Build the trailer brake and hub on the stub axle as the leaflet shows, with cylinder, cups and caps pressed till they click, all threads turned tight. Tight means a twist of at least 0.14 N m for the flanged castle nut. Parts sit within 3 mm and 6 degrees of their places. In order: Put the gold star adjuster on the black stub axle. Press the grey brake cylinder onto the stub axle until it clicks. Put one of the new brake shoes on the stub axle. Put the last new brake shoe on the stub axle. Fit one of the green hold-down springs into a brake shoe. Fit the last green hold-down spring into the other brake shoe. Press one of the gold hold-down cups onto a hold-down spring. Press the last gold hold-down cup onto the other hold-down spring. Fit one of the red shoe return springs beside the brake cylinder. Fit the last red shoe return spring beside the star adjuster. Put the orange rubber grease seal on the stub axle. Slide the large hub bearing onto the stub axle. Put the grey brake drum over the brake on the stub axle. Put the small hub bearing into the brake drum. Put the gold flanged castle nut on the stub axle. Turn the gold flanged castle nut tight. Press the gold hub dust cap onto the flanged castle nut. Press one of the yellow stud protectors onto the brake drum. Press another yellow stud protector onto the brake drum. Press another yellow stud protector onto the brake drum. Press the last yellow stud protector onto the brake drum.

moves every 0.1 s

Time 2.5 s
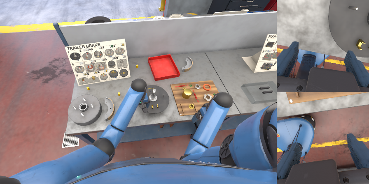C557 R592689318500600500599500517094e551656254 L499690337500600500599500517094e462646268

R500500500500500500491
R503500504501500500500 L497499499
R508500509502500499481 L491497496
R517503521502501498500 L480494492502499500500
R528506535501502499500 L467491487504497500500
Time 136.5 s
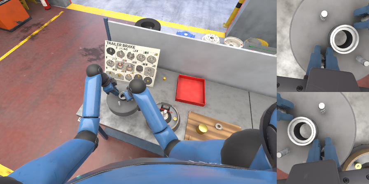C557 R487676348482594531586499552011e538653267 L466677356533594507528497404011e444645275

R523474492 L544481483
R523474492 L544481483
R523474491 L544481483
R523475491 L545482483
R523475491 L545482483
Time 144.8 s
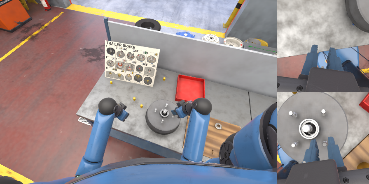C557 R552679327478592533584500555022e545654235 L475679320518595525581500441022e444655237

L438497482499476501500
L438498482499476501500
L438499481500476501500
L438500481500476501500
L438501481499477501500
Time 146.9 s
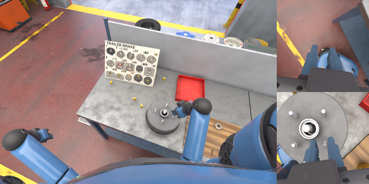C557 R552679327479592533584500555022e545654235 L379683290486596525587500549022e446656230

hold
B499499497
L500500500 B496496487
B491491473
B487486459
R504500498 B484483447
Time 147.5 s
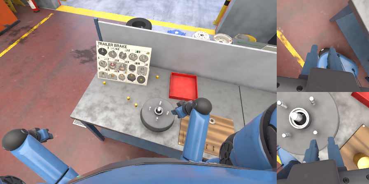C557 R552679326479592533584499555022e547654235 L379684290487596525587500549022e448655230

B481480438
B478478433
B477477430
B477478430
B479479433
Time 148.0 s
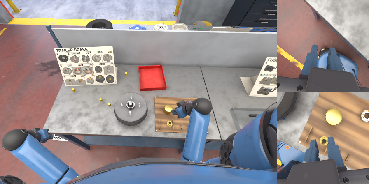C557 R551679327478592533584500555022e545654235 L378683290486596525587500549022e446655230

B481481439
B484484449
B488488461
B493492475
B497496489
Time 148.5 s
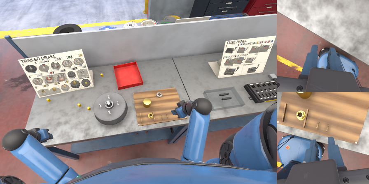C557 R551679327478592533584500555022e544654236 L378683290486596525587500549022e445656231

hold
hold
hold
hold
hold
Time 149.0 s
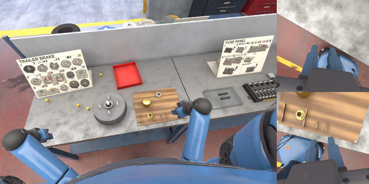C557 R552679327479592533584500555022e546654235 L379684290486596525587500549022e447656230

R500501505499500500512
R496504514498499499527
R492508528495498496500
R489513540493498495530
R487518549491498494500
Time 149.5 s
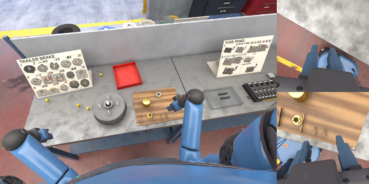C557 R549683338482595526582500557059e549656249 L379683290486596525587500549022e446656231

R487522552490497493500
R487526552490496493500
R488528550490497493500
R489529546491497493500
R489529541493497494500
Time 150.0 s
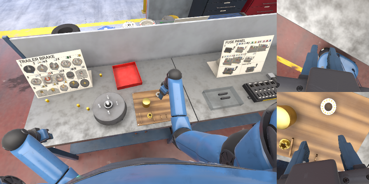C557 R542698366494600506579501562060e548650283 L378683290486596525587500549022e446656230

R491526535495498495500
R493522529497499497500
R496515519
R498508510500500499500
R500503504
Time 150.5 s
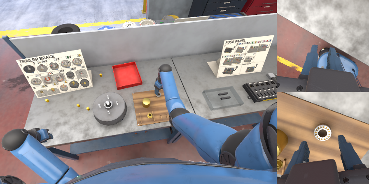C557 R538708379500600500577500563060e545640300 L379683290486596525587500549022e446655230

hold
hold
hold
hold
hold
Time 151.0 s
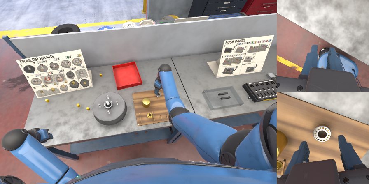C557 R538708380500600500577500563060e545640301 L379683290486596525587500549022e446656230

R500501500
R501501500
hold
hold
hold
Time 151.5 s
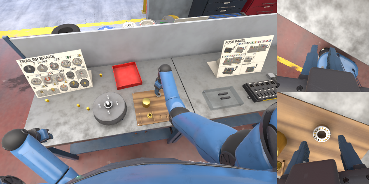C557 R539709380500600500577500563060e545640301 L378683290486596525587500549022e446656230

R499506500
R498514500
R498521500
R499523500
R499518500
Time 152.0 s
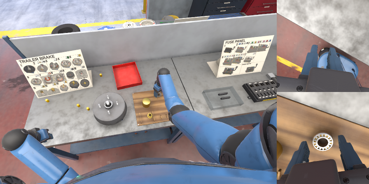C557 R538718380500600500578500563060e545639303 L378683290486596525587500549022e446656230

R499510500
R500504500
hold
hold
R500499499500500501468
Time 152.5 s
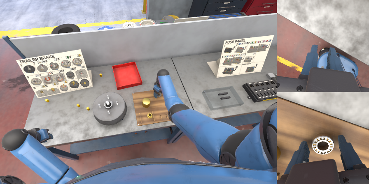C557 R538720380500600500577500563060e544638304 L379683290486596525587500549022e446656230

hold
R500500500
hold
hold
hold
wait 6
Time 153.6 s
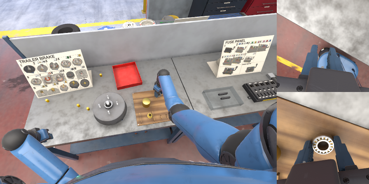C557 R538720380499600500577501563043e545638304 L378683290486596525587500549022e446656230

R498494499
R495488497
R484480494
R473474489
R461470484
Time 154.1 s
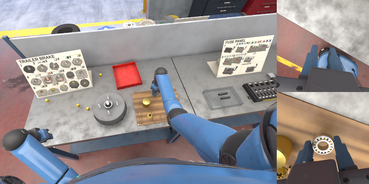C557 R531712378499600500578500563043e542641299 L378683290486596525587500549022e446656230

R452470480500500500500
R448470479
R448472479
R447473479
R446475479
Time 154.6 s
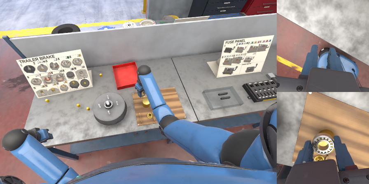C557 R503696366500600501578500563043e533644292 L379683290486596525587500549022e446656230

R446476479
R445477478
R444479478
R444480478
R446481479
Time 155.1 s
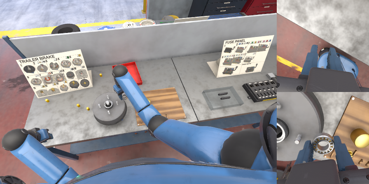C557 R473684355500600501578500563043e519640291 L379683290486596525587500549022e446656230

R449484479
R456489482
R464494486
R477498491
R488501495
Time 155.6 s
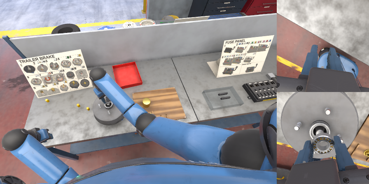C557 R451679346500600500578500563043e508635291 L379683290486596525587500549022e446656230

R495501498
hold
hold
hold
R501502499
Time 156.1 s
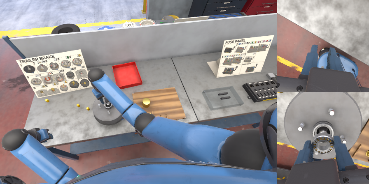C557 R449679345499600500578500563043e507634291 L378683290486596525587500549022e446656230

R501505499500500499500
R501511500
R501516500
R501518499
R501516499
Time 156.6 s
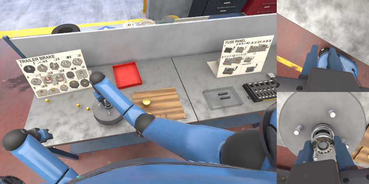C557 R450686345500600500578500563043e508635290 L379683290486596525587500549022e446656230

R500510499
R500505499
R501504499
R501506499
R501505499
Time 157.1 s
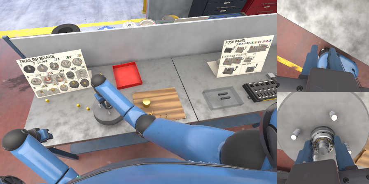C557 R450690345500600501578500563043e508636290 L379683290486596525587500549022e446656230

R501504499
hold
R501503499
hold
hold
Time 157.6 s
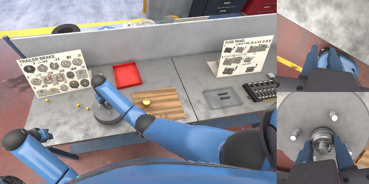C557 R450691345500600501578500563043e508635290 L378683290486596525587500549022e446656230

R501498499
R501493499
R501489499
R500488500
R500492500
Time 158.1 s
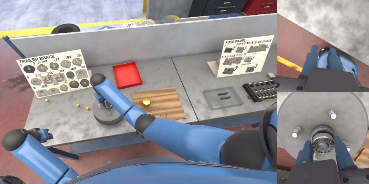C557 R450687345500600500577500563043e508635290 L379683290486596525587500549022e446656230

R500496500
R500499500
hold
hold
hold
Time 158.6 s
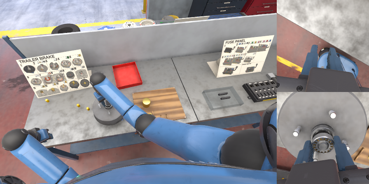C557 R450687345500600500578500563043e508635290 L379683290486596525587500549022e446656230

R500500500498500498500
R500500500495500496500
R500497500494500496500
R499495500495500496500
R500497500497500497500
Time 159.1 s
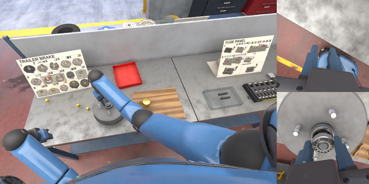C557 R450686345506600493577500563043e504630294 L379683290486596525587500549022e446656230

R501500500
R501505500
R500509499
R500508499
R500504499
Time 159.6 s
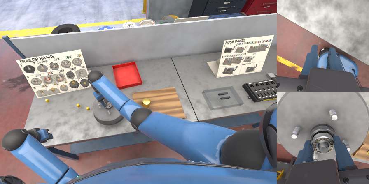C557 R450689345507599492577500563043e503629295 L378683290486596525587500549022e446656230

R501503499
R501503499499500500500
hold
R501500500
hold
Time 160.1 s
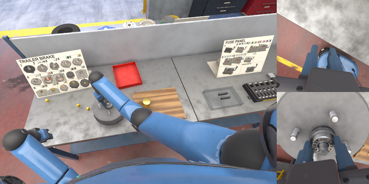C557 R450690345507599491577500563043e503630295 L379683290486596525587500549022e446656230

R500499501
hold
R499499501
R499500500
R499500499
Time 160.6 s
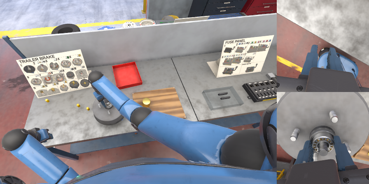C557 R449690346507599491578500563043e503629295 L378683290486596525587500549022e446656230

hold
R500500498
R501501499
R501502499
R501503499
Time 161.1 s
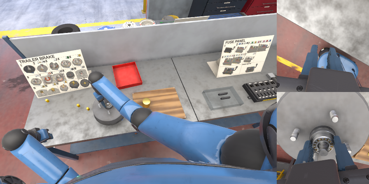C557 R450691345507599491577500563043e503629295 L378683290486596525587500549022e446656230

R501504499
R500504500
R500504500
hold
hold
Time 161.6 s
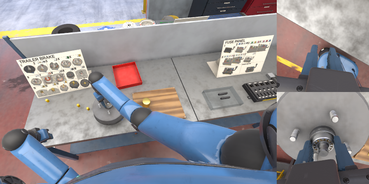C557 R449691346507599492577500563043e503629295 L378683290486596525587500549022e446656231

R500499500
R500494500
R500489500
R500488500
R500491500
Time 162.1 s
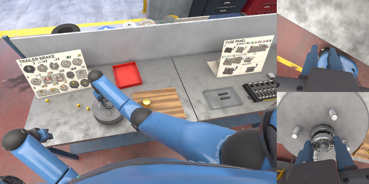C557 R450688345507599491577500563043e503629295 L379683290486596525587500549022e446656230

hold
hold
hold
R500500500
hold
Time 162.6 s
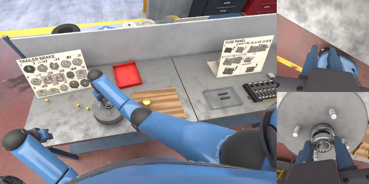C557 R450687345507599491577500563043e503629295 L379683290486596525587500549022e446656230

R501500499498500498500
R501499499496500497500
R500495500496500497500
R500494500497500497500
R500500500
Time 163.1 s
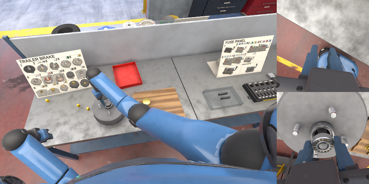C557 R450686345512598486578500563043e500625298 L379683290486596525587500549022e446656230

R500506500499500500500
R500509499
R500508499
R500505499
R501503499
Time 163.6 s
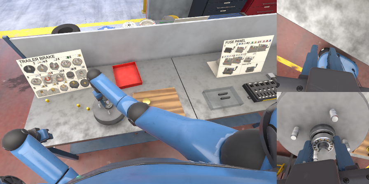C557 R450689345512598485578500563043e500624299 L378683290486596525587500549022e446656230

R501502499
R501502499
R501501500
hold
R501499501
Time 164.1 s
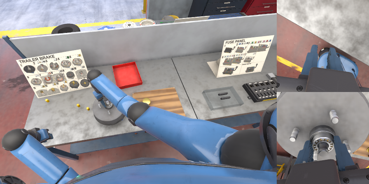C557 R450690345512598485577501563043e500624299 L379683290486596525587500549022e446656230

R500499501
hold
R499500501
R499500500
R499500499
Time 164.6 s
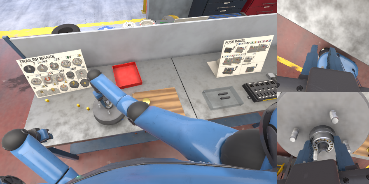C557 R450690346512598485578500563043e499624299 L378683290486596525587500549022e446656230

hold
R500500499
R501501499
R501502499
R501503499
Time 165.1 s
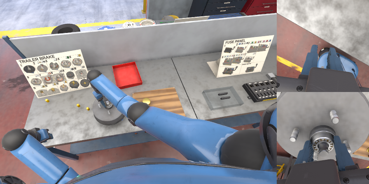C557 R450691345512598485577500563043e500624299 L378683290486596525587500549022e446656230

R501505499
hold
R500504500
hold
hold
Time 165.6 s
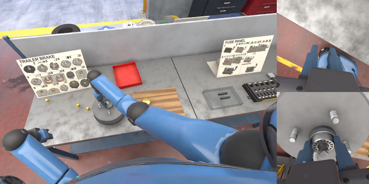C557 R450691346512598485577500563043e499624299 L378683290486596525587500549022e446656231

R500498500
R500493500
R500489500
R500489500
R500492500
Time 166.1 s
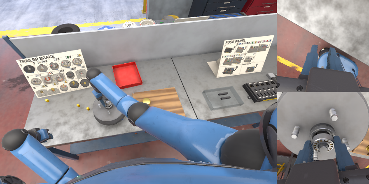C557 R450688345512598485577501563043e500624298 L379683290486596525587500549022e446656230

hold
hold
hold
hold
R500500500498500498500
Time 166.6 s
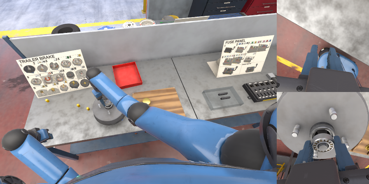C557 R450687345512598485578501563043e500624298 L379683290486596525587500549022e446656230

R500499499496500497500
R500495500496500497500
R500493500497500497500
R500498500
R500505499
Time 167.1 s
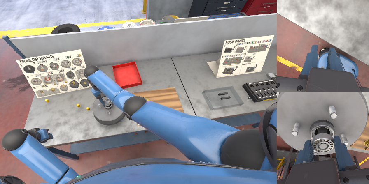C557 R450686345517596479578500563043e497618302 L379683290486596525587500549022e446656230

R501509499
R500508500
R500506500
R500503499
R501502499
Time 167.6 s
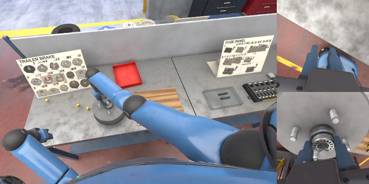C557 R450690345517596479578500563043e496617302 L379683290486596525587500549022e446656230

hold
R501501500
hold
R501500501
R500500501
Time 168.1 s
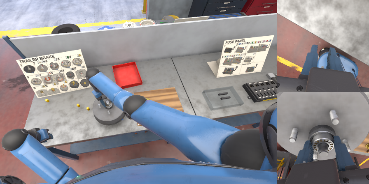C557 R450690345517596479578500563043e496617303 L379683290486596525587500549022e446656230

hold
R499499501
R499499500
R499500499
hold
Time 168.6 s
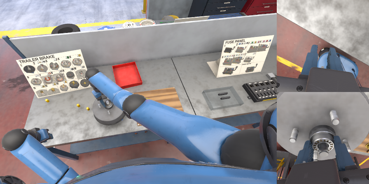C557 R450691345517596479578500563043e496616303 L378683290486596525587500549022e446656230

R500500499
hold
R501502499
R501503499
R500504499
